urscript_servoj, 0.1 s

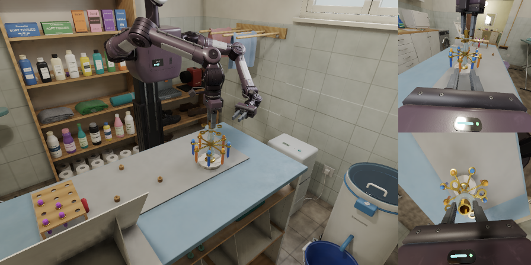R joints 114 0 -130 64 -63 39 -92, 592 -36 1041, 0 0 -100, -92 39 0, 38. L joints 71 62 -114 83 21 52 -110, 536 190 975, 25 -95 -16, -97 -25 0, 25. Torso joints 790. Base. Camera 1290 -660 1521, -68 54 -49, 62 79 1
servoj([1.9859, -0.0074, -2.2739, 1.1144, -1.0973, 0.6733, -1.6077]) # right
rq_move(167) # right
servoj([1.2319, 1.0877, -1.9894, 1.4430, 0.3646, 0.9092, -1.9119]) # left
rq_move(197) # left
set_torso([0.790])
set_base([0.000, 0.000, 0.0000])

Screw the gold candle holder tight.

servoj([1.9922, -0.0017, -2.2799, 1.1258, -1.0814, 0.6723, -2.0602]) # right
rq_move(220) # right
servoj([1.2356, 1.0898, -1.9904, 1.4463, 0.3622, 0.9082, -1.9119]) # left
set_torso([0.789])
set_base([0.000, 0.000, -0.0004])
